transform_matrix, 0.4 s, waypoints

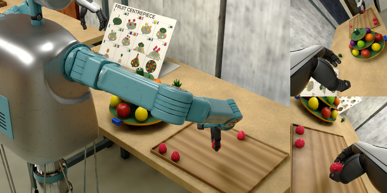R 374 -484 963, 0 0 -100, 75 67 0, 26, tips 15 26 124, 21 66 125, 4 67 125. L 458 238 1184, 0 0 -100, -53 85 0, 55, tips 15 -12 124, 21 -81 125, 4 -82 125. Base. Camera -697 -1176 1897, 62 60 -51, 69 -73 -2
right matrix: -0.665 0.747 -0.001 0.374 0.747 0.665 -0.001 -0.484 0.000 -0.002 -1.000 0.963; gripper: 0.026; thumb: 0.015 0.026 0.124; index: 0.021 0.066 0.125; middle: 0.004 0.067 0.125
left matrix: -0.847 -0.532 0.001 0.458 -0.532 0.847 0.000 0.238 -0.001 -0.001 -1.000 1.184; gripper: 0.055; thumb: 0.015 -0.012 0.124; index: 0.021 -0.081 0.125; middle: 0.004 -0.082 0.125
base: 0.000 0.000 0.000

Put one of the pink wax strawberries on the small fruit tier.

right matrix: -0.656 0.755 0.001 0.394 0.755 0.656 -0.001 -0.416 -0.001 0.000 -1.000 1.010; gripper: 0.011; thumb: 0.016 0.041 0.120; index: 0.021 0.056 0.122; middle: 0.004 0.062 0.123
left matrix: -0.847 -0.532 0.001 0.458 -0.532 0.847 0.000 0.238 -0.001 -0.001 -1.000 1.185; middle: 0.004 -0.081 0.125
